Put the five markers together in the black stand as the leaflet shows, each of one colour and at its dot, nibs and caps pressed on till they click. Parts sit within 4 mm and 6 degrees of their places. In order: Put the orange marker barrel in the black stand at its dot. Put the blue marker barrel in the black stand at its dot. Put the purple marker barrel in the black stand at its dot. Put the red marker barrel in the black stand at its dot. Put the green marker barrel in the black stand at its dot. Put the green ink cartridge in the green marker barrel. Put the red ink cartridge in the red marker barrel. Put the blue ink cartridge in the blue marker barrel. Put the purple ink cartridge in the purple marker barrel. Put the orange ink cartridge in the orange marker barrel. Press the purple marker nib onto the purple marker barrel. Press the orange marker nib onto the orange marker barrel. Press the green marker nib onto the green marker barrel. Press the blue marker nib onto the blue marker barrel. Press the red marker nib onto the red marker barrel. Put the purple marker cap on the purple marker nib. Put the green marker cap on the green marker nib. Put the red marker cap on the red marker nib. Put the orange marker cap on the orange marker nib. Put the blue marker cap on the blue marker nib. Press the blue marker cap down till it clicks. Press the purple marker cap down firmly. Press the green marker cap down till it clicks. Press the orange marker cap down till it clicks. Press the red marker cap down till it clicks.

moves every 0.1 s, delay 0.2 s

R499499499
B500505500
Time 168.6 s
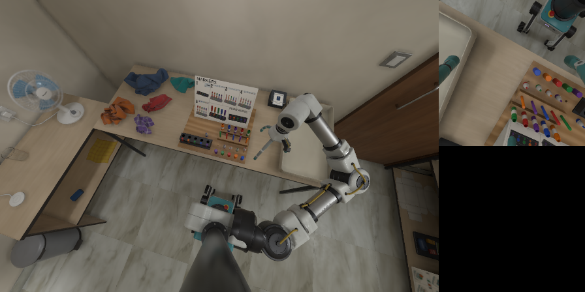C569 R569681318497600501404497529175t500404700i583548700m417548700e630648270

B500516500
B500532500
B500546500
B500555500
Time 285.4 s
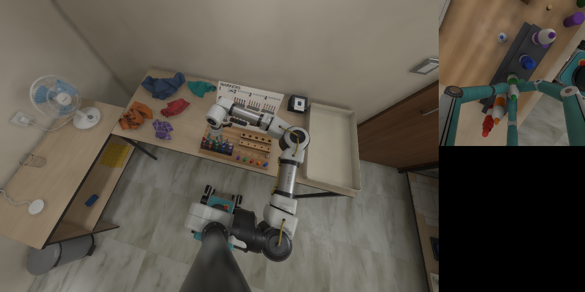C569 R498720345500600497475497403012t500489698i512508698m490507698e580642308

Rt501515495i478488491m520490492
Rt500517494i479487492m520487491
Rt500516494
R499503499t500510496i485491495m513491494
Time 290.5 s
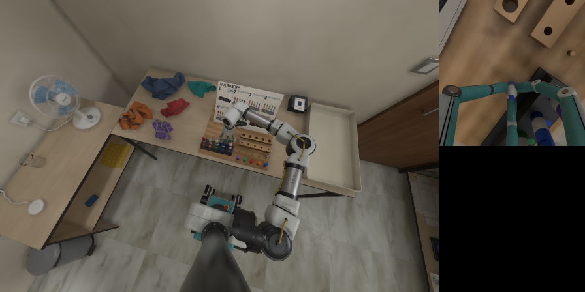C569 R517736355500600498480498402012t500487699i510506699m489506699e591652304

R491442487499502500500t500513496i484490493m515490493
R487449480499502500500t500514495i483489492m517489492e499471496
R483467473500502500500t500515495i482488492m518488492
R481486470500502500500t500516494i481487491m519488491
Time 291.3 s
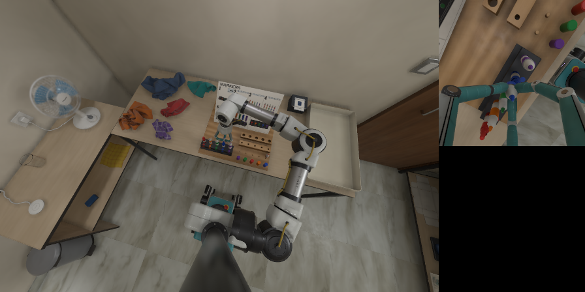C569 R510711343499600498475498403010t500487698i508506699m490506698e591636302

hold
hold
R499501498
R499503496
R500506496
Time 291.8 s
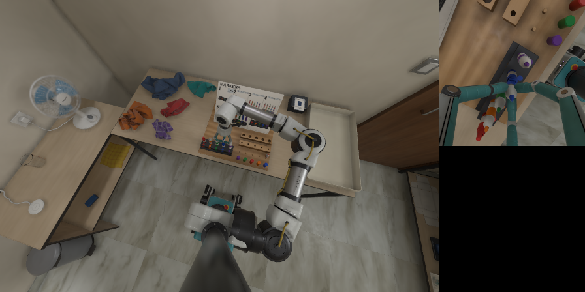C569 R510713342499600497474497403010t500487698i508506698m490506698e591637303

R500509498
R500511499i483485491
R499511499
R499511499
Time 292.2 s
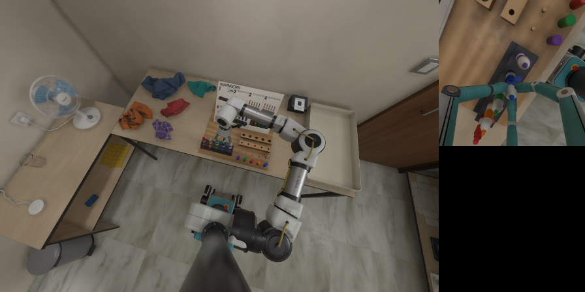C569 R510715341499600497474497403010t500487698i508506698m490506698e591638303

R498510500
R498510501m518486491
R499509501
R499506500t500518494i482485491m519485491
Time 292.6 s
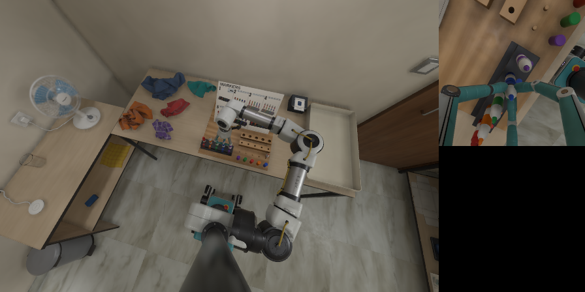C569 R510720341499600497474497403011t500487698i509505699m490506698e591641303

Rt500519493i481484490m519485490
Rt500520493i480484490m520484490
hold
hold
R499504500t500510497i490491496m511491496
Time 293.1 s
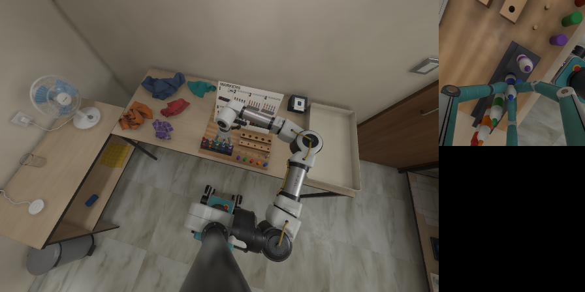C569 R510720342499600497474497403010t500487698i509505698m491506698e591641304

R499503500t500499500i500500501m500500501
R499502500i501501500m499501500
R499499500t500499500i502501500m498501500
R499492499501503500500t500499500
R499481499501506500500t500498500i503502501m498501500
